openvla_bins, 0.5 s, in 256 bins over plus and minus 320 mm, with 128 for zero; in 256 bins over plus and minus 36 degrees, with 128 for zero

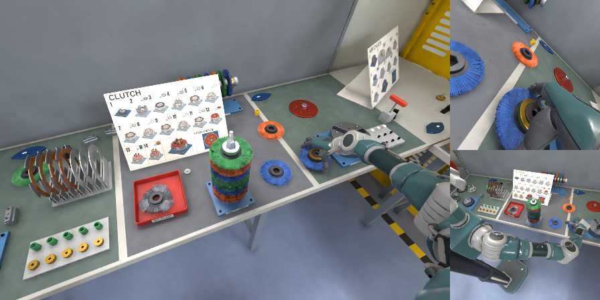R 362 34 860, 3 63 78, -38 -71 59, 96, tips 16 -20 119, 22 116 119, 4 114 122, -13 109 120, -28 102 104. Base. Head -3 49. Camera 691, 0 -66 -75

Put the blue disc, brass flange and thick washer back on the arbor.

128 109 106 128 128 128 255 128 128 128 128 128 128 128 128 128 128 128 128 128 128 128 128 128 128 128 128
